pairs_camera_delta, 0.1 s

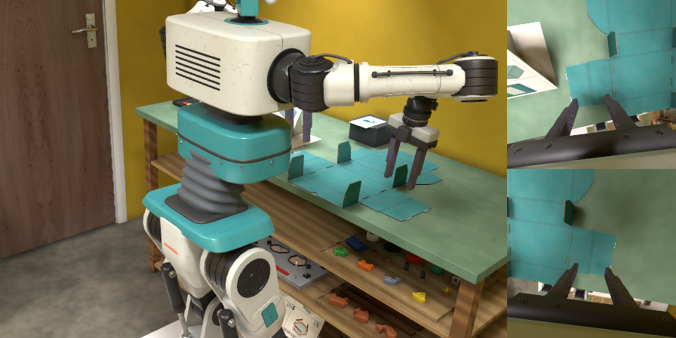R 392 27 1550, -11 88 47, 63 43 -65, 64. L 141 -105 1825, 3 95 33, 63 24 -74, 64. Base. Camera 722, 4 -92 -40

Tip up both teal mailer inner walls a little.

R: position x=+34 y=+36 z=+0 rotation rx=-1.4 ry=+0.5 rz=-1.3 | L: position x=-9 y=+14 z=+47 rotation rx=+1.5 ry=-0.4 rz=+1.0 | base forward=+0 left=+0 turn_left=+0.0
